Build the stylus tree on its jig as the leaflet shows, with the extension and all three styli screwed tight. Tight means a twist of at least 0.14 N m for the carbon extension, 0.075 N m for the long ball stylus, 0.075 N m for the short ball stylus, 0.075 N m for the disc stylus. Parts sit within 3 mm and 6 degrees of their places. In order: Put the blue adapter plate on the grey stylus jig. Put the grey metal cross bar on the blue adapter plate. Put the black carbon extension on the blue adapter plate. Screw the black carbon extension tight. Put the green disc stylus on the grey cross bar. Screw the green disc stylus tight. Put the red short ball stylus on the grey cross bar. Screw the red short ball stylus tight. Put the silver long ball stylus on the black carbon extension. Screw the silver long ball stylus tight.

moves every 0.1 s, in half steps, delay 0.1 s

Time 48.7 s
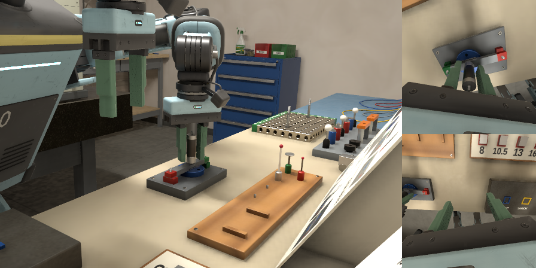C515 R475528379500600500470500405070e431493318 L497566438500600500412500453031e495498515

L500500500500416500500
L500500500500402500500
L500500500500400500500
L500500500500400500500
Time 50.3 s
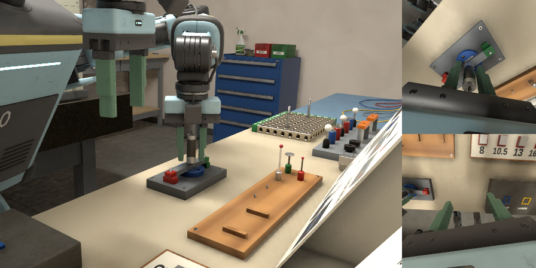C515 R475528379500600500470500405070e431493318 L497566439500600500596500527031e494497514

L500500500498458500500
hold
hold
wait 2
L500500500500500500496
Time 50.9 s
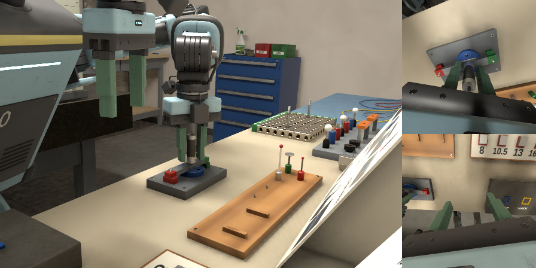C515 R475528379500600500470500405070e431493318 L497566439500600499590500544031e494497515

hold
L500500500500500500496
L502500500500500500496
L502500500500500500496
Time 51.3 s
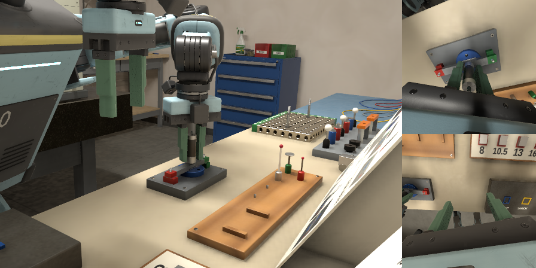C515 R475528379500600500470500405070e431493318 L497566439500600499590500544023e494497515

L500500500500500500496
L500500500500500500496
L500500500
hold
L500500500500500500496
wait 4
L500500500502516500500
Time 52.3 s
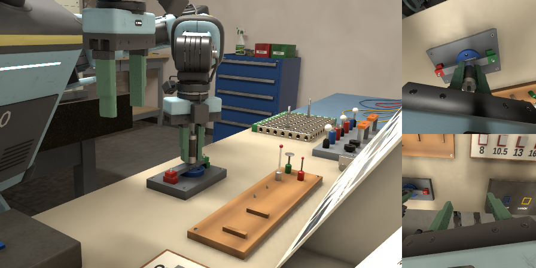C515 R475528379500600500470500405070e431493318 L497566438500600499590500544019e494497515

L500500500502546500500
L500500500500570500500
L500500500500580500500
L500500500500580500500
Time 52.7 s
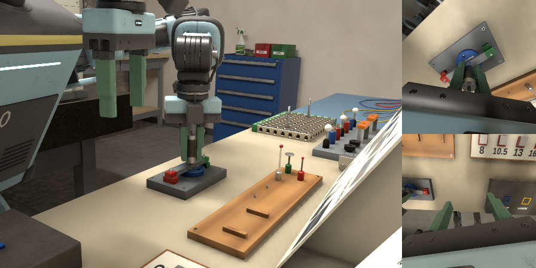C515 R475528379500600500470500405070e431493318 L497566438500600499600500500019e495499515

L500500500500580500500
L500500500500580500500
L500500500500580500500
L500500500500580500500
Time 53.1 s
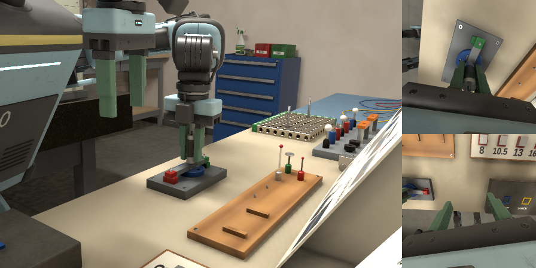C515 R475528379500600500470500405070e431493318 L497566438499600499583500444019e495503515

L500500500500580498500
L500500500500580498500
L500500500500578500500
L500500500500580500500
